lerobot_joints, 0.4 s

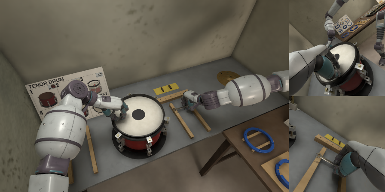R joints 82 80 -90 123 20 -63 95, 594 -443 35, 10 -5 -99, 89 -44 11, 11, tips 21 42 154, 30 74 155, 6 74 155. L joints 96 26 -71 73 117 -84 -76, 734 -16 205, -8 -15 -99, 50 85 -17, 6, tips 21 -45 154, 30 -71 155, 6 -72 154. Torso joints 479. Base. Camera 323 218 877, 47 -47 -75, -71 -70 0
{"right_j1.pos": 81.6, "right_j2.pos": 79.8, "right_j3.pos": -89.6, "right_j4.pos": 122.9, "right_j5.pos": 20.2, "right_j6.pos": -63.2, "right_j7.pos": 94.5, "right_grip.pos": 10, "right_thumb_x.pos": 21.0, "right_thumb_y.pos": 42.1, "right_thumb_z.pos": 153.6, "right_index_x.pos": 30.0, "right_index_y.pos": 73.7, "right_index_z.pos": 154.9, "right_middle_x.pos": 6.0, "right_middle_y.pos": 74.0, "right_middle_z.pos": 154.6, "left_j1.pos": 96.2, "left_j2.pos": 25.6, "left_j3.pos": -70.9, "left_j4.pos": 73.4, "left_j5.pos": 117.3, "left_j6.pos": -84.3, "left_j7.pos": -76.0, "left_grip.pos": 5, "left_thumb_x.pos": 21.3, "left_thumb_y.pos": -45.1, "left_thumb_z.pos": 153.5, "left_index_x.pos": 29.8, "left_index_y.pos": -71.2, "left_index_z.pos": 154.5, "left_middle_x.pos": 5.9, "left_middle_y.pos": -71.6, "left_middle_z.pos": 154.2, "t1.pos": 478.6, "forward.pos": 0.0, "left.pos": 0.0, "turn_left.pos": 0.0}

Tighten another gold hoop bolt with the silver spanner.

{"right_j1.pos": 81.7, "right_j2.pos": 79.7, "right_j3.pos": -89.6, "right_j4.pos": 122.7, "right_j5.pos": 20.3, "right_j6.pos": -63.1, "right_j7.pos": 94.4, "right_grip.pos": 0, "right_thumb_x.pos": 21.9, "right_thumb_y.pos": 49.9, "right_thumb_z.pos": 152.2, "right_index_x.pos": 30.1, "right_index_y.pos": 68.0, "right_index_z.pos": 153.4, "right_middle_x.pos": 6.0, "right_middle_y.pos": 70.9, "right_middle_z.pos": 153.7, "left_j1.pos": 95.9, "left_j2.pos": 25.5, "left_j3.pos": -70.9, "left_j4.pos": 73.1, "left_j5.pos": 117.3, "left_j6.pos": -84.1, "left_j7.pos": -76.3, "left_grip.pos": 10, "left_thumb_x.pos": 21.3, "left_thumb_y.pos": -39.2, "left_thumb_z.pos": 154.3, "left_index_x.pos": 29.8, "left_index_y.pos": -70.8, "left_index_z.pos": 154.8, "left_middle_x.pos": 5.9, "left_middle_y.pos": -71.7, "left_middle_z.pos": 154.3, "t1.pos": 478.2, "forward.pos": -0.2, "left.pos": -0.1, "turn_left.pos": 0.0}
